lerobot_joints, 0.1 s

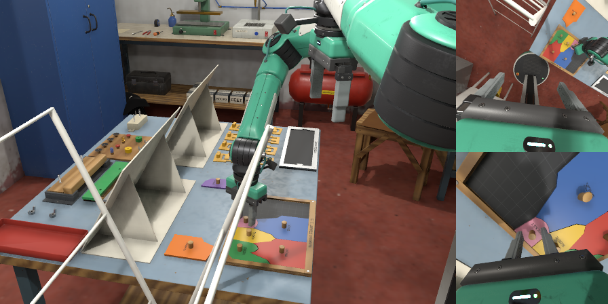R joints 56 41 -101 93 -122 60 24, 487 -226 26, 0 0 -100, -64 77 0, 36. L joints 92 30 -79 128 -82 98 -81, 397 64 472, 0 0 -100, 0 -100 0, 110. Torso joints 902. Base. Camera 666 756 735, -12 -89 -45, -99 13 0
{"right_j1.pos": 55.7, "right_j2.pos": 41.1, "right_j3.pos": -101.4, "right_j4.pos": 93.2, "right_j5.pos": -121.8, "right_j6.pos": 60.0, "right_j7.pos": 23.8, "right_grip.pos": 33, "left_j1.pos": 91.6, "left_j2.pos": 29.5, "left_j3.pos": -79.3, "left_j4.pos": 127.6, "left_j5.pos": -82.0, "left_j6.pos": 98.1, "left_j7.pos": -81.2, "left_grip.pos": 100, "t1.pos": 901.9, "forward.pos": 0.0, "left.pos": 0.0, "turn_left.pos": 0.0}

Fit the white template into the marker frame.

{"right_j1.pos": 56.0, "right_j2.pos": 41.5, "right_j3.pos": -101.3, "right_j4.pos": 93.8, "right_j5.pos": -121.7, "right_j6.pos": 60.4, "right_j7.pos": 23.9, "right_grip.pos": 33, "left_j1.pos": 91.6, "left_j2.pos": 29.5, "left_j3.pos": -79.3, "left_j4.pos": 127.6, "left_j5.pos": -82.0, "left_j6.pos": 98.1, "left_j7.pos": -81.2, "left_grip.pos": 100, "t1.pos": 902.1, "forward.pos": 0.0, "left.pos": 0.0, "turn_left.pos": 0.0}
